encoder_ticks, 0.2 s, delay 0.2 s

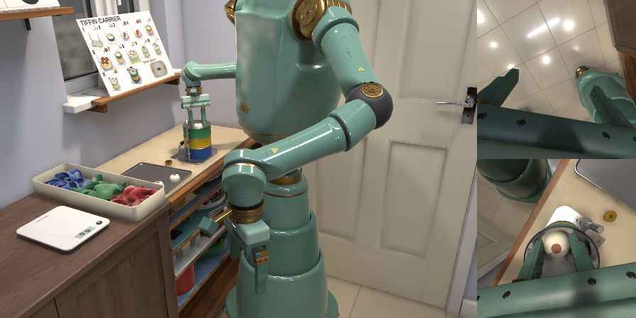R joints -38 27 30 119 89 -112 -57, 164 -413 942, 2 24 -97, 99 -10 0, 38. L joints 20 62 -30 78 93 -91 30, 383 524 959, 0 0 -100, 0 -100 0, 110. Torso joints 508. Base. Camera 660 1142 1489, -36 -84 -40, -91 41 -3
1621,2356,2390,3402,3062,773,1400,38,2278,2755,1703,2935,3101,1010,2387,110,508,0,0,2048

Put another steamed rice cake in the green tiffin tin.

1651,2318,2371,3347,3000,802,1337,35,2278,2753,1703,2933,3100,1011,2386,110,509,0,0,2048
